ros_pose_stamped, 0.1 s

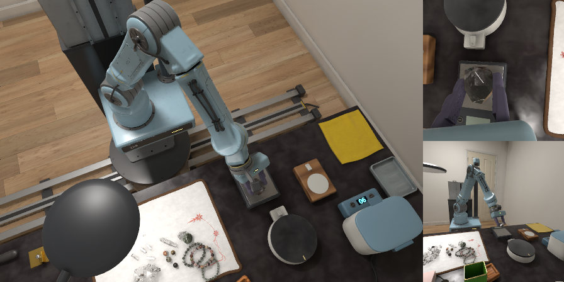R 563 252 98, 60 15 -79, 23 -97 -1, 40. Camera 746 44 970, -39 17 -91, 39 92 0
pose: {position: {x: 0.5632, y: 0.2520, z: 0.0984}, orientation: {x: -0.939, y: -0.110, z: -0.325, w: 0.041}}
gripper: {position: 0.0402}

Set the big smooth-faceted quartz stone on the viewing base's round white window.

pose: {position: {x: 0.5702, y: 0.3068, z: 0.0991}, orientation: {x: -0.934, y: -0.126, z: -0.329, w: 0.049}}
gripper: {position: 0.0304}
